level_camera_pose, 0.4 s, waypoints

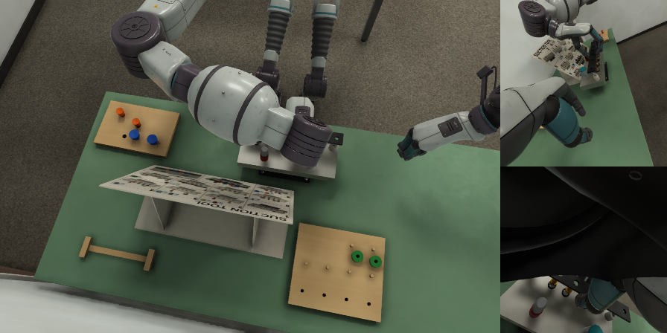R 85 837 420, -1 100 5, 18 -5 98, 27, tips 21 34 153, 33 82 154, 9 81 153. L 391 830 356, 0 100 0, 97 0 25, 17, tips 21 -32 153, 23 -84 155, 8 -55 93. Base. Camera 1772, -3 93 36, 100 3 0
R521709355499600505518495598027t500500500i500500500m500500500 L598707339500600500597500525017t500500500i500500500m500500500 B500500500

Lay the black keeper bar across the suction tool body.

R521711355499600505518495598012t500511498i499495499m500495498 Lm500500499
